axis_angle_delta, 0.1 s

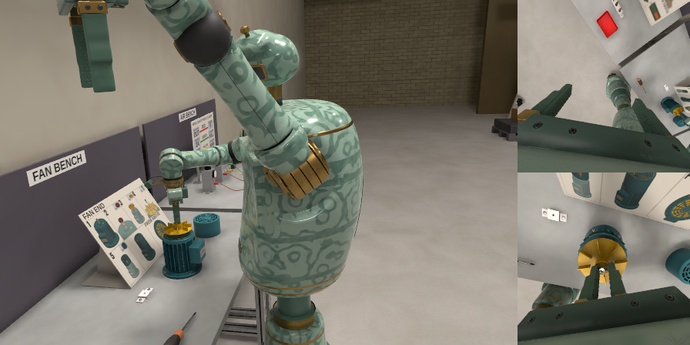R 334 -354 197, 1 1 -100, 11 -99 0, 17. L 337 509 718, 0 0 -100, 33 -94 0, 110. Base. Camera 226 1001 732, -14 -95 -28, -99 15 -5

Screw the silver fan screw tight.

right position: 0.0 0.1 0.1; rotation: -0.05 0.04 1.00 11.0
left position: 0.0 0.1 0.0
base: 0.0 0.0 0.0
